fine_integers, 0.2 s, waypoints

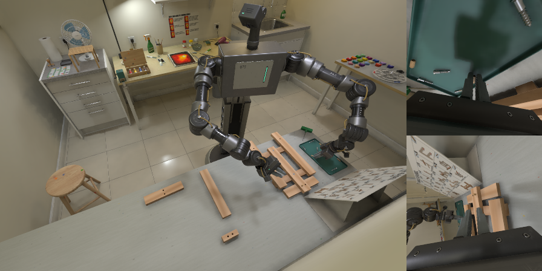R 623 66 146, 14 81 -57, 24 -59 -77, 12. L 448 401 19, -27 -26 -93, 72 -70 -1, 7. Base. Camera 1091 -365 975, -69 5 -73, 9 100 -2
62275,6557,14600,-21867,-1895,-2971,1245,44780,40092,1892,27206,11485,-5306,689,0,0,0

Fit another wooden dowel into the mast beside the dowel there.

62275,6571,14600,-21868,-1895,-2970,1285,44765,40094,1870,27209,11490,-5303,0,8,0,-4
